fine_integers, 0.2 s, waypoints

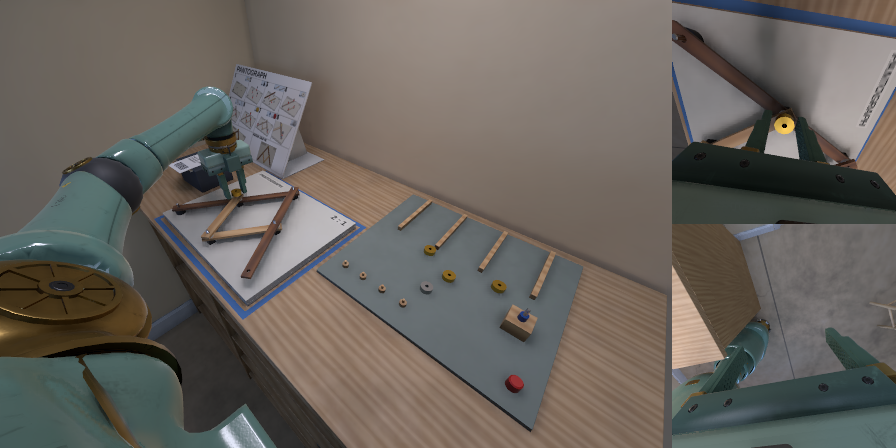R 381 -469 1098, 0 0 -100, 0 -100 0, 110. L 428 679 913, 0 0 -100, 99 -10 0, 34. Base. Camera 159 59 1310, 56 53 -63, 69 -73 0
38062,-46923,109810,-31416,-2,-4,11000,42847,67931,91319,-23309,-21040,-59,3392,0,0,0

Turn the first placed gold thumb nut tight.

38052,-46935,109809,-31415,-3,-13,11000,42955,67867,91386,-17887,-25792,-30,3392,1,-1,-4
